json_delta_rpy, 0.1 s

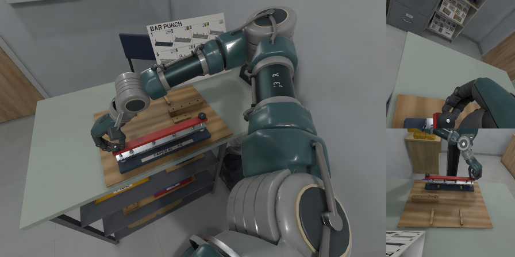R 489 -126 907, -1 0 -100, 76 65 -1, 19, tips 14 30 124, 25 65 125, 6 64 124, -10 43 56, -22 42 51. Base. Camera 105 -62 1348, 43 -48 -76, -75 -67 0

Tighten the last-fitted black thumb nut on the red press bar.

{"arm": {"position": {"x": 0.2, "y": 0.8, "z": 0.0}, "rotation": {"roll": -0.1, "pitch": -0.2, "yaw": -6.8}, "grip": 0.05}}
